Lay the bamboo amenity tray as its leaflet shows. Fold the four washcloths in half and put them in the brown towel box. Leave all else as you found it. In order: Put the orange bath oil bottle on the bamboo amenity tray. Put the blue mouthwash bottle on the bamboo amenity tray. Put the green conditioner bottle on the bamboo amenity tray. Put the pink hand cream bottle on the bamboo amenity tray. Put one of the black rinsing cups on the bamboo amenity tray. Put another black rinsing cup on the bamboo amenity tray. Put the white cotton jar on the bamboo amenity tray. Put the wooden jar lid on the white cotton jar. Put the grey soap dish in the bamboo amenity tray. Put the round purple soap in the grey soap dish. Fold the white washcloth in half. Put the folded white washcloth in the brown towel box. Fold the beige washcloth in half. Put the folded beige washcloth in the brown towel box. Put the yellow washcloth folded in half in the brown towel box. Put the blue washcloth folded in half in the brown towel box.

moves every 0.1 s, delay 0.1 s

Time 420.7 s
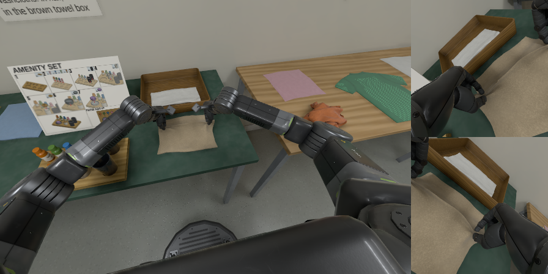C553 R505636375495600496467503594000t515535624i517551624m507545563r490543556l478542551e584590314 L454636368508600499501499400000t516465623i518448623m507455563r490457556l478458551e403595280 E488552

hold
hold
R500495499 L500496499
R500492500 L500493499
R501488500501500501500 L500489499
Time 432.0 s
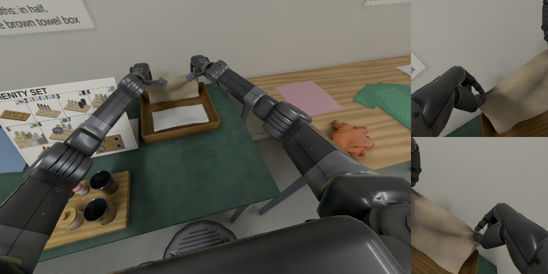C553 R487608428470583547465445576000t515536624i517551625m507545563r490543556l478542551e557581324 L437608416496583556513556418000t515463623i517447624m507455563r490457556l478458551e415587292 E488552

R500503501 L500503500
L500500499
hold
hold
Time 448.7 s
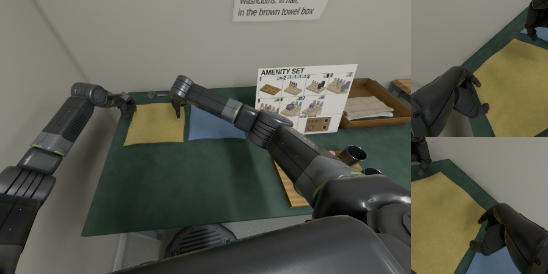C553 R469632386494600497475501597028t515517624i515576625m506544574r490540566l478539560e547586321 L417631382509600500492500400028t515483624i515424625m506456574r490460566l479461560e397590279 E488552

R496521505 L496522506
R499518501 L500520502
R501515499 L503518500
R502512498 L502514499
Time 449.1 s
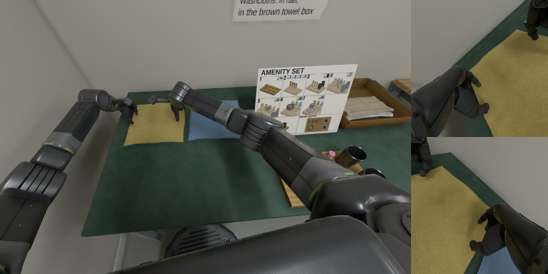C553 R467640388494600496475503597028t515517624i515576625m506544574r490540566l478539560e541587320 L415640384508600498492499400028t515483624i515424625m506456574r490460566l479461560e402590282 E488552

R502510498 L501511499
R501508499 L501508499
R501504500 L501504499
hold
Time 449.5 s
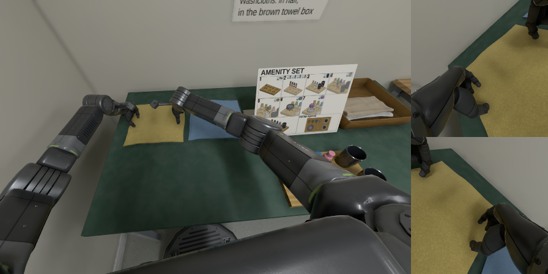C553 R467644388494600496475502597028t515517624i515576625m506544574r490540566l478539560e540589319 L415645384508600498492499400028t515483624i515424625m506456574r490460566l479461560e403592282 E488552

R501499499
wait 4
R502498499 L503499499
hold
hold
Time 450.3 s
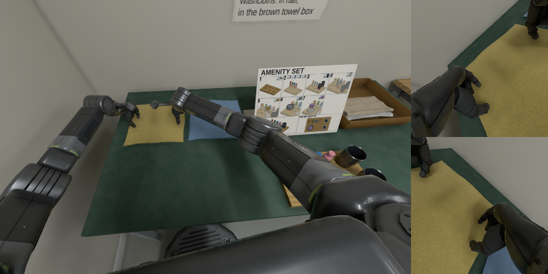C553 R467645388494600496475502597028t515517624i515576625m506544574r490540566l478539560e540589319 L416646384508600498492499400028t515483624i515424625m506456574r490460566l479461560e404592282 E488552

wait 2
R501500499 L501500499
R501502499 L501502499
R500504499 L501503499
R500504499 L502503499
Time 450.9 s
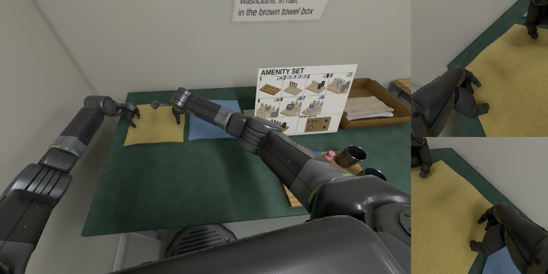C553 R467645388494600496475502597028t515517624i515576625m506544574r490540566l478539560e540590319 L416646384508600498492499400028t515483624i515424625m506456574r490460566l479461560e404593282 E488552

R501503499 L502503499
R501503499 L501504499i500499500
R501504499 L501504499
R501505499 L501504499
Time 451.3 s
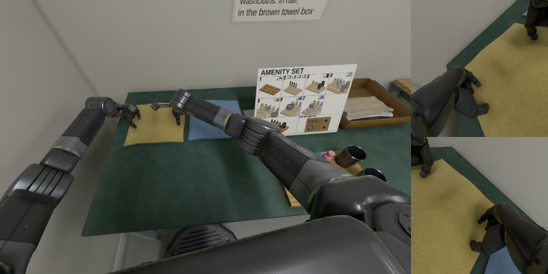C553 R467647388494600496475502597028t515517624i515576625m506544574r490540566l478539560e539590319 L416647384508600499492499400028t515483624i515424625m506456574r490460566l479461560e404593283 E488552

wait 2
L501505499
Ri499501500
R501505499
Rt501501501 Lt501499500i499498500
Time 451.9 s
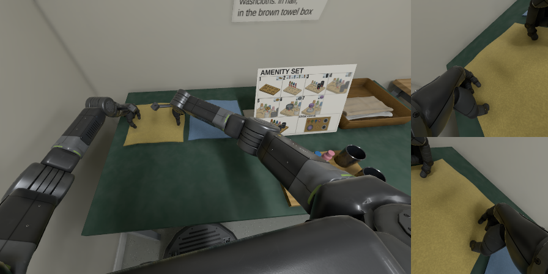C553 R467647389493600496475502597028t514516624i515576625m506544574r490540566l478539560e539590319 L415647385508600499493499400028t514484624i515424625m506456574r490460566l479461560e404593284 E488552

hold
Ri500501501 Li500497501
hold
Rt501506500i501495500 Lt501495500i500504500
R502505500i501494500 Li500505500
Ri501493500 Li500506500
Rt501502500 Lt501499500
R501504499t500503499i500496499 Li501507500
Rt501509498i501492498m500500499r500500499l501500499 Li501508500
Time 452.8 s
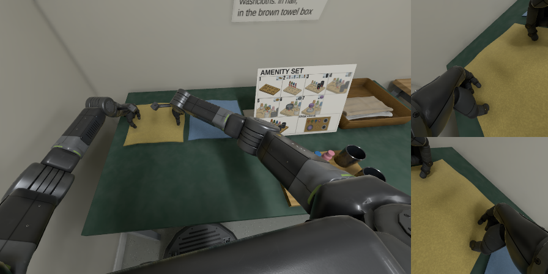C553 R467647389493600496475502597028t515516625i515575626m506543574r490540566l478539560e538590319 L416647385508600499492500400028t514484624i514426626m506456574r490460566l479461560e404593284 E488552

Rt501514498i501488498m500500497r500500497l501500497 L501504498t501499500
Rt501515498i501487498 Lt501494500i501507499
R502504499m500500497r500500497 L501505497t501489499i501511497m500500498r500500498l500500498
Rt501512498i501492498m500500497r500500497l501501497 Lt502485498i502515496m500500497r500500497
